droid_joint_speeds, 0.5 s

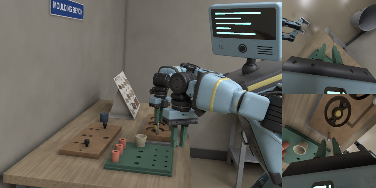R joints 127 31 -98 100 -82 86 -69, 504 -125 99, 0 0 -100, -69 -73 0, 21. L joints 150 74 -111 112 -77 97 -25, 428 402 171, 0 0 -100, 88 47 0, 21. Torso joints 407. Base. Camera 489 1351 519, 8 -98 -19, -99 -9 6

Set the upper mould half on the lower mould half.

[0.04, -0.02, 0.01, -0.08, 0.05, 0.03, 0.50, 0.57, 0.02, 0.00, -0.04, 0.00, 0.00, -0.01, 1.79, 0.80, 0.001, 0.000, 0.000, 0.000]
